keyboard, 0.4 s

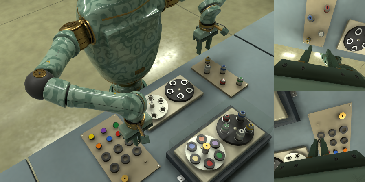R -64 815 488, 0 100 -1, -81 0 -59, 10. L 248 779 944, 0 100 1, -81 0 -59, 47. Camera 1764, -6 74 67, 100 8 0

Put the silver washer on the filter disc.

R> d19 r6 w63 x3
